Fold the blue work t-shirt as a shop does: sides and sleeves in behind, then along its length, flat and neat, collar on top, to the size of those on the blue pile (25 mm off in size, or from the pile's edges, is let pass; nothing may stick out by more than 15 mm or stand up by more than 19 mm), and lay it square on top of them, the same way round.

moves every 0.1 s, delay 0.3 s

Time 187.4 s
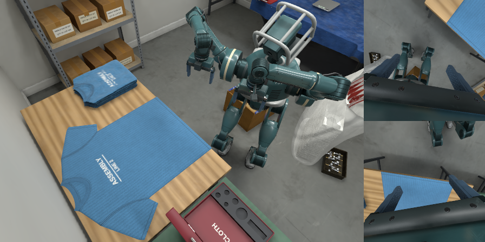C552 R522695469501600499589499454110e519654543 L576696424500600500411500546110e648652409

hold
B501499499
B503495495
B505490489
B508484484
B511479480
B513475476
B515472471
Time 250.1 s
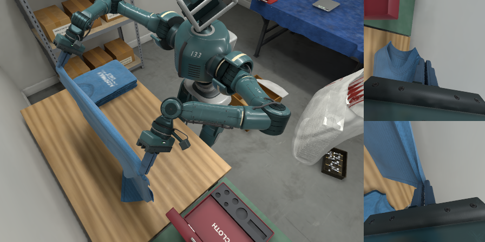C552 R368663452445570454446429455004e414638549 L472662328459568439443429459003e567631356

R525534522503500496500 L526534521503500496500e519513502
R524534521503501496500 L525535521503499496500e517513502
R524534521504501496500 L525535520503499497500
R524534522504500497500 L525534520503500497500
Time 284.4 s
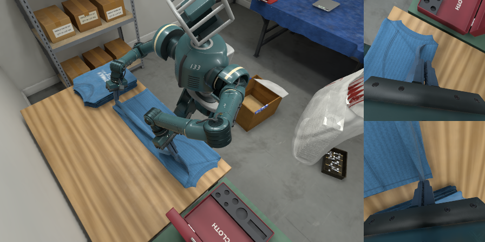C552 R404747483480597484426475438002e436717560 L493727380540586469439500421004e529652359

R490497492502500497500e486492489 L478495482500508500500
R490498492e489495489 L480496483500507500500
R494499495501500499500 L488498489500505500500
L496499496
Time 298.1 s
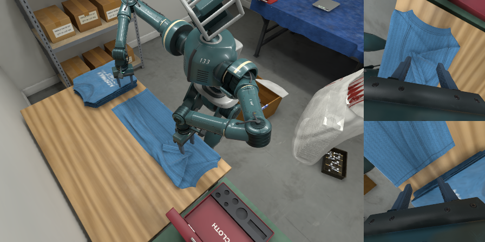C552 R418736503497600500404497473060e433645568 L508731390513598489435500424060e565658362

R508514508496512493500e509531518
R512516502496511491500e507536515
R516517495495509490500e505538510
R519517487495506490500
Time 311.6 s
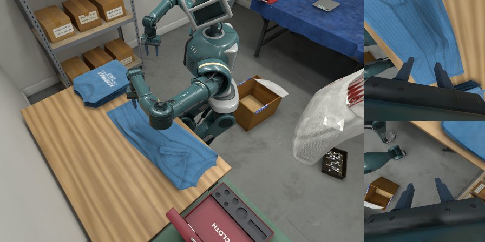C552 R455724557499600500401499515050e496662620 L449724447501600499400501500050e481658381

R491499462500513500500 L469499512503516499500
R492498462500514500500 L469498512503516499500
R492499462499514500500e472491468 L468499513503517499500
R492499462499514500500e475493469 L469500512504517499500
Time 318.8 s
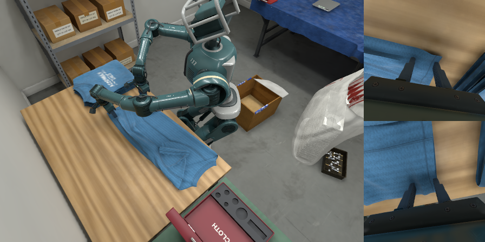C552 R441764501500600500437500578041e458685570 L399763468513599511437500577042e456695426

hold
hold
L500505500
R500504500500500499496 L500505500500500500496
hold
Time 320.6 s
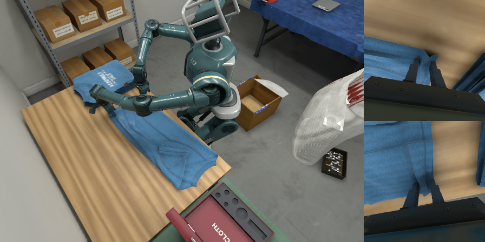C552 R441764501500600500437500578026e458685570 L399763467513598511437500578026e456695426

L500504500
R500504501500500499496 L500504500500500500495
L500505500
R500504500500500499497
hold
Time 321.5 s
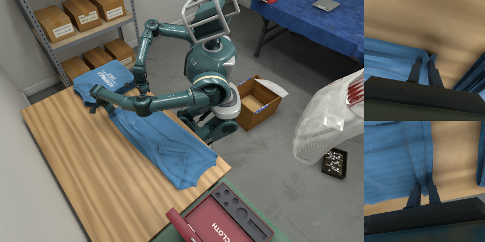C552 R441764501500600500437500578017e458685570 L399763467513599511437499578018e456695426

R500504500500500499492 L500505500500500500492
R500504500500500499492 L500505500500500500492
R501504500500500499495
hold
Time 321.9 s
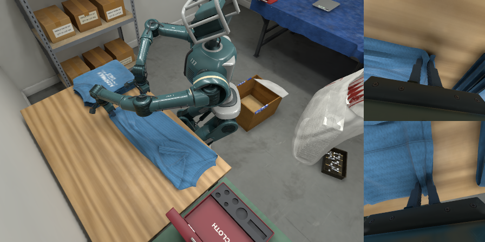C552 R441764501499600500437499578012e458685571 L399763467513598511437500578011e456695426

R500504501
hold
L500504500
hold
L500505500
hold
hold
hold
hold
hold
hold
R500505501
hold
R500504501
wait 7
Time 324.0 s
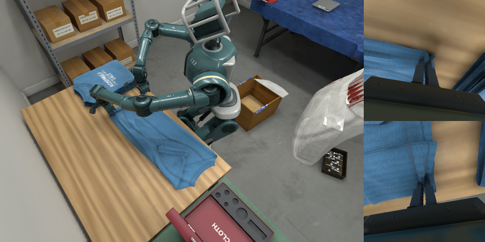C552 R441764501500600500438500578007e458685571 L399763467513598511437500578006e456695426

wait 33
R495497504501497499500 L497500500499498499500
R489491506501495499500 L494495500499497499500
R484489507500494500500 L491492499500495500500
R483489506500494500500 L490489497500494501500
R485483503501494501500 L492483494501494502500
R489477499502495503500 L495476492503495503500
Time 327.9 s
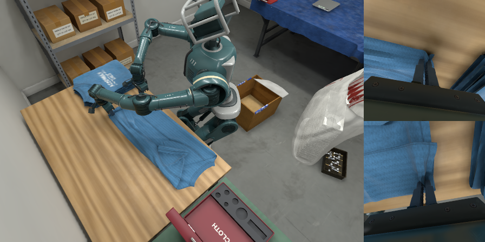C552 R438761502501600501434500575007e458684571 L398762467514598511435501576006e456695428

R497474495503497503500 L500473490503497503500
R503473493503498503500 L504473490503498503500
R507474493503499503500 L507473491503499503500
R508474492503499503500 L508473491503500503500
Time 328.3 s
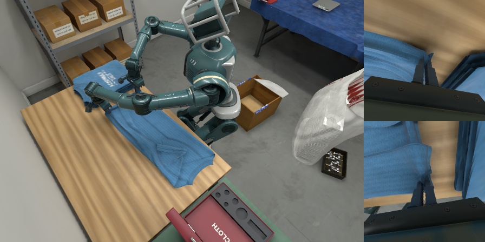C552 R432753503498600503428497570007e458681571 L395753465510598515429497570006e456691425

R508473492503499503500 L508473491502500502500
R508473492503500503500 L508473490502500502500
R511473489503500503500 L510472489503500503500
R514473487503500502500 L513472486503500503500
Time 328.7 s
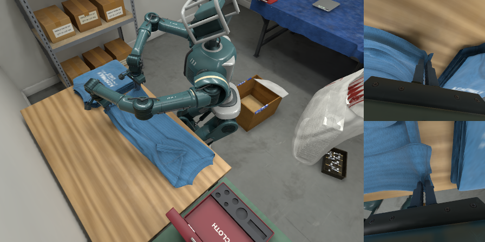C552 R435741500493600507428491568007e459674568 L398742461505598519428491569006e459685414

R516472485503500502500 L515472485503500502500
R516472485503500503500 L515471485502500502500
R515472486503499503500 L515471485502500503500
R515472486503499503500e507479483 L515472485503500503500e517488478
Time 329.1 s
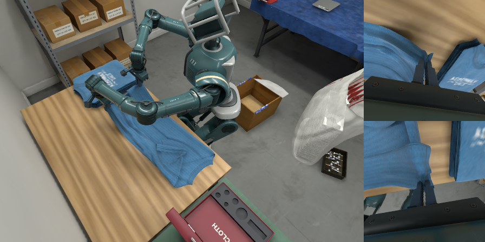C552 R440729494490599511428485568007e460666563 L403729455501597523429485568006e464680403

R516475485503500503500e508480481 L516475483503500502500
R518478483502500503500 L517478482502500502500
R518480483503500502500 L518479482502500503500
R518479483503500503500 L518479483503500503500
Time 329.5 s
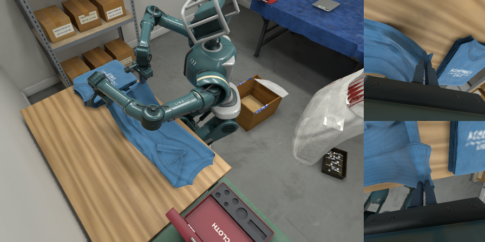C552 R446717488485598515429479567006e462658556 L409717449497596527429479567005e471675393

R518479483503500503500 L518479483503500502500
R518480483503500503500 L518480482502500502500
R518486483503500503500 L518485482502500503500
R519491483502500503500 L519491482503500503500
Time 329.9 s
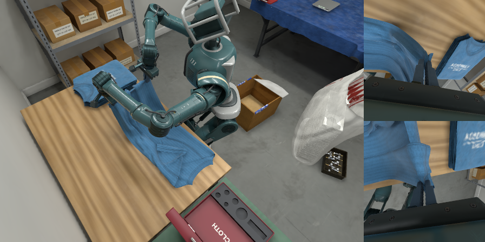C552 R454708480481596519430473566006e465651546 L417708441493595530430473566005e479673384

R519494482502500503500 L519493482503500502500
R519494482503500502500e516488476 L518493482502500502500
R519494482503500502500e521484476 L518494481502500503500
R518494484503500503500e519488478 L518494483502500503500
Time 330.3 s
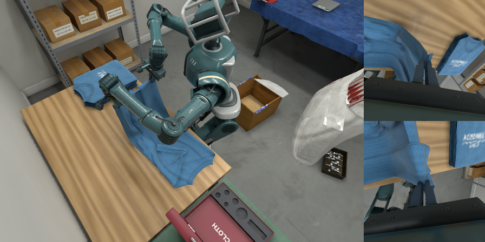C552 R462702473477595522431468565006e470647537 L425702433489593534431468565005e489674376

R511497490e510495487 L511496490
R503499497 L503499497
hold
hold
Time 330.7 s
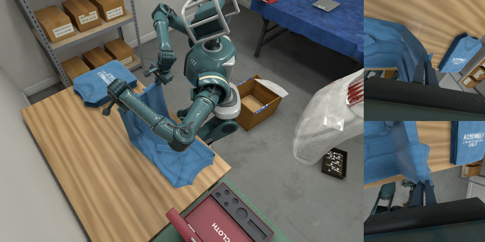C552 R470699465473593526433462564006e477641526 L433699426485592537433463564005e499676369

L501500499501500500500
hold
L500500500500500500500
hold
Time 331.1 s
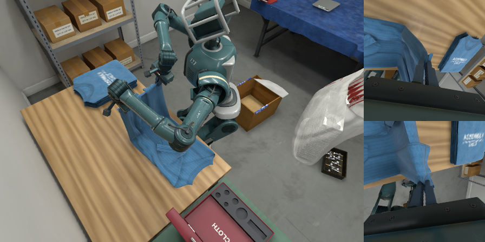C552 R470699465473593526433463564006e478641525 L433700426485592537433463564005e500676369

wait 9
L499500500
R499500501 L498500501 B499501499
R499500502 L498500502 B498502499
R498500503 L498500502 B498503500
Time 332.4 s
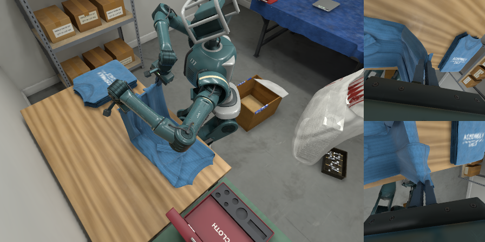C552 R470699465473593526433463564006e478641525 L433700426485592537433463564005e500676369

R498500503 L498500503 B498503501
R497500503 L497500504 B497503500
R496500504 L496500504 B496504500
R496499505 L496499505 B496505500
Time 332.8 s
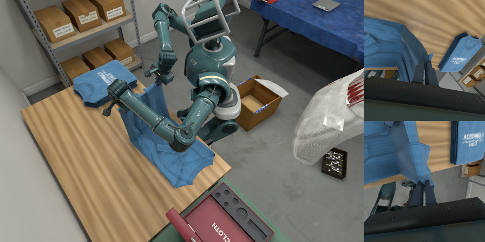C552 R470699465473593526433463564006e478641525 L433700426485592537433463564005e500676368

R495500505 L496500505 B496506500
R495500506 L495500506 B495506500
R495500507 L494500507 B494506500
R495500507 L494500507 B494507500
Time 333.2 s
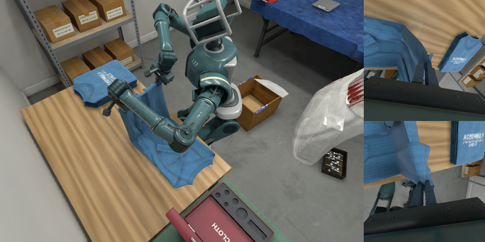C552 R470699465473593526433463564006e479641525 L433699426485592537433463564005e499676368

R493500508 L493500507 B493508500
R492500508 L492500508 B493508500
R493499509 L493500509 B492508501
R493499510 L492500510e493493506 B492509501
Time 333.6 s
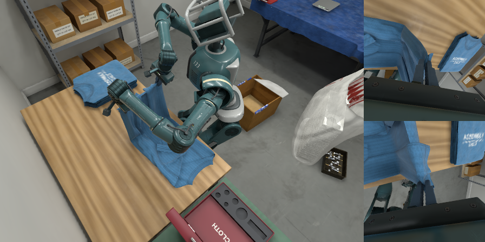C552 R470699465473593526433463564006e480641526 L433699426485592537433463564005e499675366

R492500509 L492500509e491494507 B492510500
R491500509 L492499510e490498507 B492510500
R491500510 L491500511e490499507 B491511500
R491500511 L490500511e490497508 B490511500
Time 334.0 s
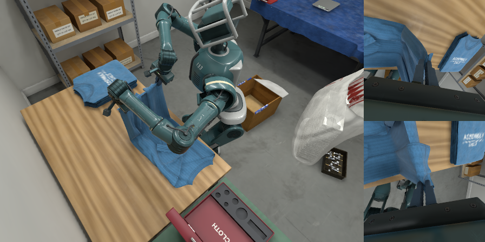C552 R470699465473593526432463564006e482641526 L433700426485592537432463564005e499673365

R491500511 L490500510 B490511500
R490500512 L490500512 B490511501
R489499512 L490500513 B490512501
R490499512 L490500512 B490513500
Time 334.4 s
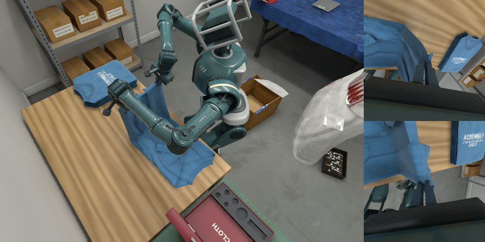C552 R470699465473593526433463564006e484641526 L433700426485592537433463564005e498672364

R490500512 L490500512 B490513500
R489500513 L489500512 B489512500
R489500513 L488500513 B489512500
R489499513 L489499514 B489513500
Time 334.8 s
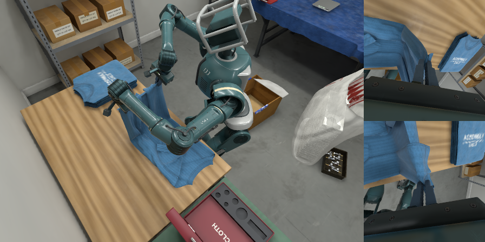C552 R470699465473593526432463563006e487642525 L433700426485592537432463564005e498671363

R489500512 L489500513 B489513500
R489500513500500500500 L489500512 B488513501
R489500514 L489500513 B488513501
R489500513 L489499514 B489514500
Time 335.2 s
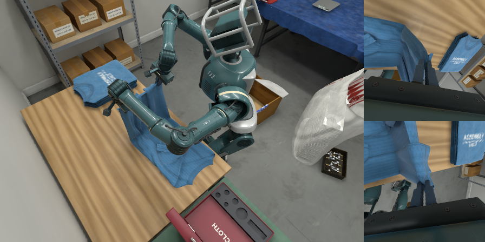C552 R470699465473593526432463563006e491643525 L433699426485592537432463564005e498670362

R488500512 L488500513 B489514500
R488500513 L488501513 B489513500
R489499513 L489500513 B488513500
R489499513 L489500514 B489513500
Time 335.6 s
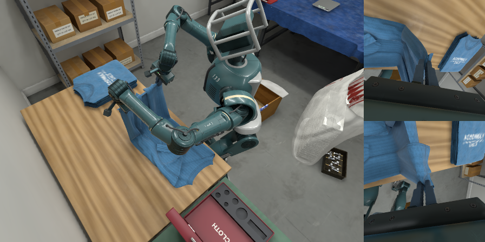C552 R470699465473593526432463563006e495644525 L433699426485592537432463564005e499670362

R489500513 L489500513501500500500 B489513501
R489500513 L489500512 B489513501
R490500512 L490500512 B489512500
R490499512 L490500512 B489512500
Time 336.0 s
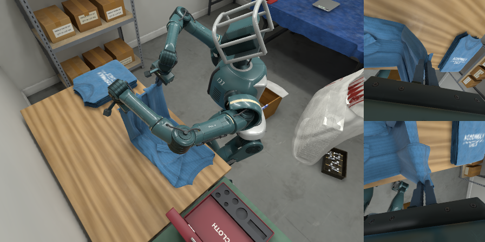C552 R470699465473593526432463563006e500645524 L433699426485592537433463564005e499669363

R489500512 L489500513 B490512500
R490500511 L490500512 B490512500
R490500511 L490500511 B490512500
R490499512 L491500511 B490511501
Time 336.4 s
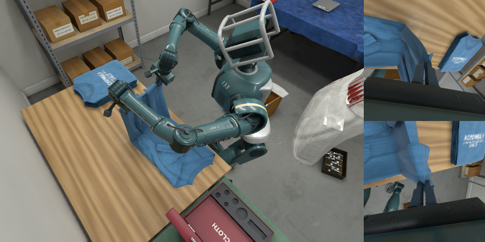C552 R470699465473593526432463563006e504646523 L433700425485591538432463564005e501669364

R491499511 L491500511 B491511501
R491500510 L491500510 B491510500
R491500509 L492500510 B492510500
R492500509 L493500510 B492509500
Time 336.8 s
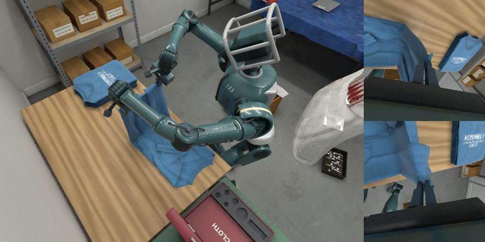C552 R470699464473593526432463563006e509647522 L433699425485591538432463564005e502669365

R493500509 L492500509 B492509500
R493500508 L492501508 B492509500
R493500507 L494500508 B493508500
R493500507 L494500507 B494507500
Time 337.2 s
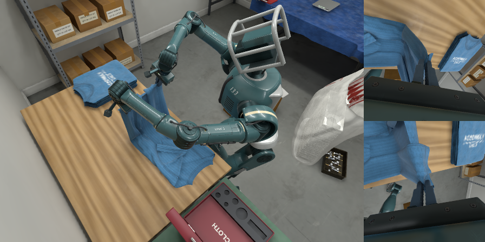C552 R470699464473593526432462563006e512648520 L433699425485591538432463564005e504668367

R494500508 L494500507 B494507500
R495500507 L495501507 B495507500
R496500505e502498503 L495500506500500500500 B495506501
R495500504 L495500505 B496505501
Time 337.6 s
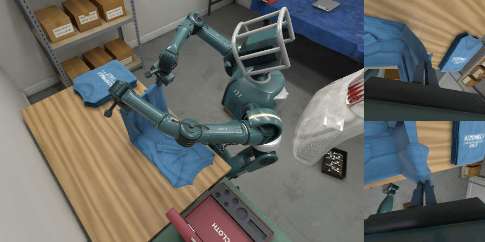C552 R470699464473593526432462563006e516649519 L433699425485591538432463563005e505668370

R496499504 L496500505 B496504500
R497500504 L497500504 B496504500
R497500504 L497500503 B497503500
R498500503 L498500502 B498503500
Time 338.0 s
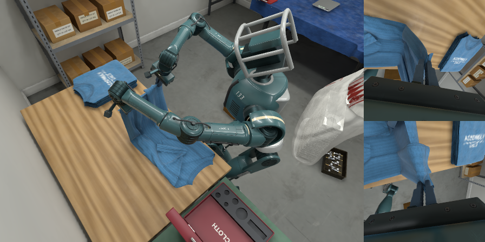C552 R470699464473593526432462563006e518649517 L433699425485591537432463563005e507668373

R498500502 L498500502
R499500501 B499501500
R499500501 L499500501
hold
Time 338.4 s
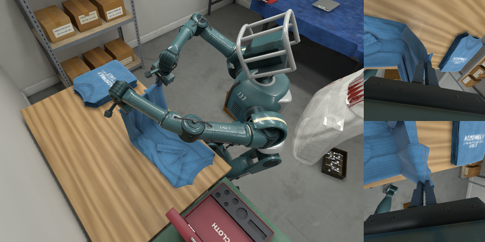C552 R470699464473593526432462563006e520649517 L434699425485591537432463563005e508668374

hold
hold
hold
hold
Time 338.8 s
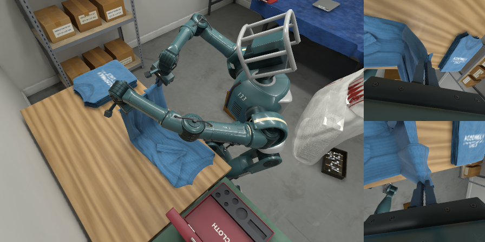C552 R470699464473593526432462563006e520649517 L433699425485591537432463563005e508668375

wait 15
R511502489 L511501490
R523504478499501501500 L522503479501501500500
R528504472 L527503472
R527505474500500500500 L527504474
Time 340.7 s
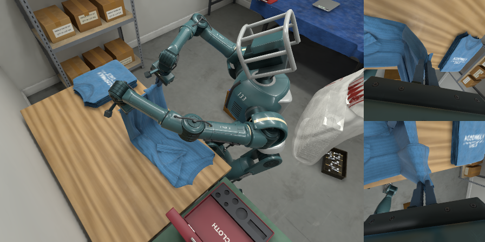C552 R471700464473593526432462563006e520649517 L434700425485592537432463564005e508668375

R524510479 L523509478
R520514482 L520514481
R519517483 L519517482
R519518484 L519517483
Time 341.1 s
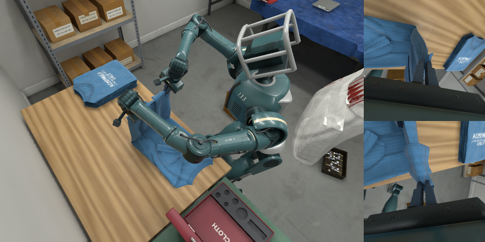C552 R482702452473593526433462564006e519647511 L445702414485591538433462564005e512670354

R519518483 L518517483
R518518483 L518518483
R519520482 L519520481499500500500
R521522481500501499500 L520522480
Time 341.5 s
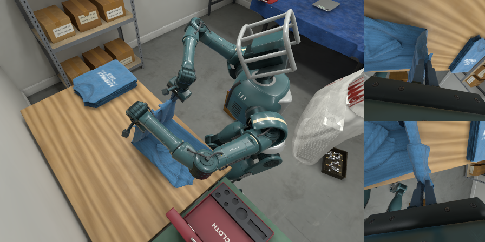C552 R490709445473593526433463564006e517648506 L453709406485591538433462564005e517674340

R521523481499501499500 L521523480499501499500
R521524481499500499500 L521524480
R521524481 L521524481499500499500
R521524481499500499500 L521524480499500499500e519506482
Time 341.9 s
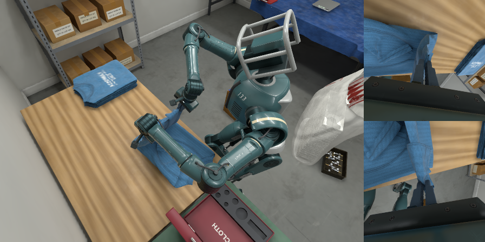C552 R499718437474593526433463564006e515650497 L462718398485591538433463564005e524678330

R521524480 L521524480499500499500
R521523481499500499500 L520523481499500499500
R519521483499500499500 L519522483499500498500
R516519486498500498500 L516519485498500498500
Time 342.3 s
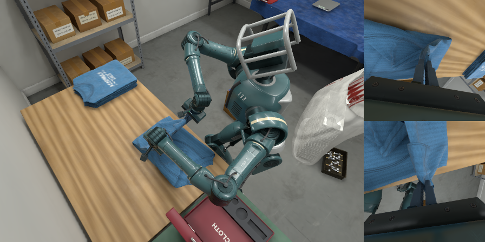C552 R508729428475594524433465565006e513654488 L471728389487592537433465565005e533682321

R515518487498500498500 L515519486498500498500
R514517488 L514517488498500498500
R509511492499500499500 L509510492
L503503497
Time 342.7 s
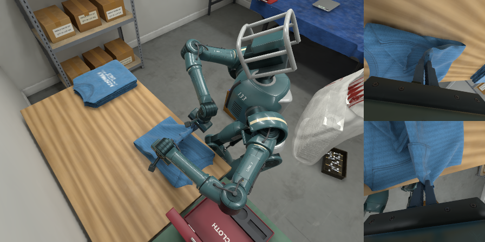C552 R516738421477595522432468566006e512659478 L479738382489593535432467566005e540686315

hold
hold
hold
hold
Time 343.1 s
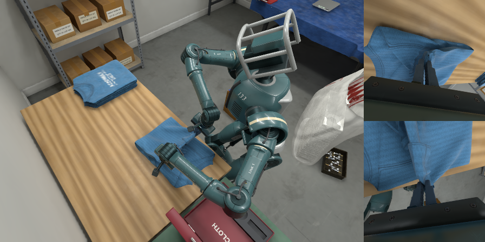C552 R519742418478595521432469566006e512662474 L482741380490594534431469566005e544687312

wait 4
R505505496501500501500 L504506495501500501500
R510511492502499502500 L509513491502500502500
R512514489502499502500 L512515488502500502500
R511514490502500502500 L512515489502500502500
